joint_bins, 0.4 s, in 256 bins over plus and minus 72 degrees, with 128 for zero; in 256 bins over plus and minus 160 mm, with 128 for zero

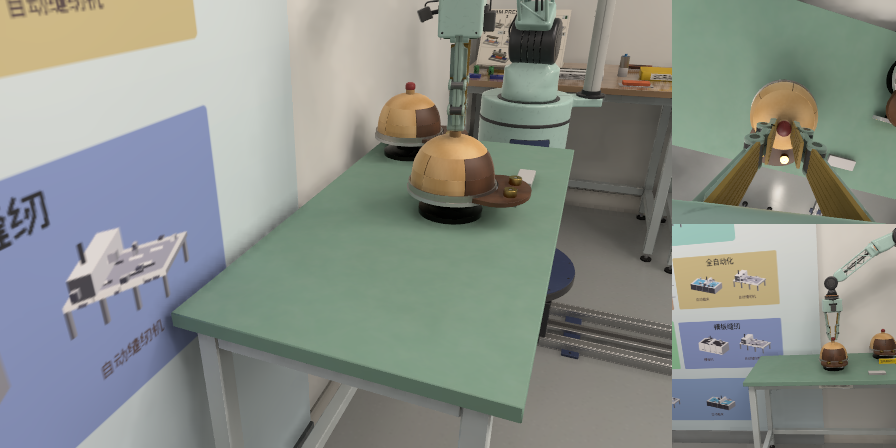R joints 22 33 93 1 54 77, 768 -293 214, 0 1 -100, -99 17 0, 26. Torso joints 41. Base. Camera 1923 -397 512, -90 -12 -43, -12 99 -2

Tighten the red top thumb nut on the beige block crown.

128 128 128 127 128 192 0 128 128 128 128
